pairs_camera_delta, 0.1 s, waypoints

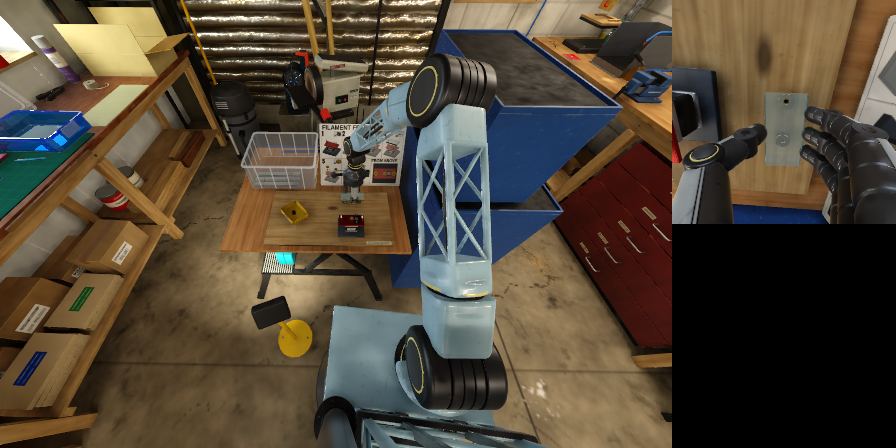R 80 -139 1080, 0 57 82, -4 -82 57, 46, tips 0 -35 175, 30 34 178, 0 35 178, -30 35 178. Camera 871, 0 -57 -82

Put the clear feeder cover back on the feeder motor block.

position x=+0 y=-2 z=-3 rotation rx=-0.1 ry=+0.0 rz=+0.0 grip=-15 thumb thumb_x=+0 thumb_y=+20 thumb_z=-6 index index_x=+0 index_y=-13 index_z=-3 middle middle_x=+0 middle_y=-12 middle_z=-2 ring ring_x=+0 ring_y=-12 ring_z=-2
